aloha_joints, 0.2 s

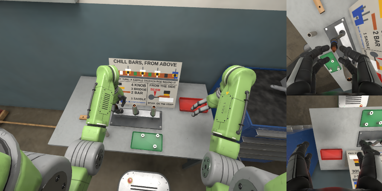R joints 15 -31 93 54 112 158 7, 439 -291 1042, 0 0 -100, 0 100 0, 126, tips 18 -74 147, 18 74 147, -18 74 147, -18 -74 147. L joints -2 -27 87 47 129 137 -78, 470 184 982, 0 0 -100, 88 -47 0, 24, tips 18 20 147, 18 -20 147, -18 -20 147, -18 20 146. Torso joints 795. Base. Head 5 55. Camera 105 6 1631, 57 5 -82, 9 -100 0
[-0.033, -0.477, 1.522, 0.825, 2.243, 2.386, -1.361, 0.19, 0.018, 0.020, 0.147, 0.018, -0.020, 0.147, -0.018, -0.020, 0.147, -0.018, 0.020, 0.146, 0.256, -0.538, 1.628, 0.939, 1.946, 2.751, 0.120, 1.00, 0.018, -0.074, 0.147, 0.018, 0.074, 0.147, -0.018, 0.074, 0.147, -0.018, -0.074, 0.147, 0.795, 0.000, 0.000, 0.000, 0.087, 0.960]

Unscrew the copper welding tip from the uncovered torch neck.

[-0.030, -0.500, 1.553, 0.805, 2.254, 2.369, -1.508, 0.19, 0.018, 0.020, 0.147, 0.018, -0.020, 0.147, -0.018, -0.019, 0.147, -0.018, 0.019, 0.146, 0.256, -0.538, 1.628, 0.940, 1.947, 2.751, 0.120, 1.00, 0.018, -0.074, 0.147, 0.018, 0.074, 0.147, -0.018, 0.074, 0.147, -0.018, -0.074, 0.147, 0.795, 0.000, 0.000, 0.000, 0.089, 0.960]
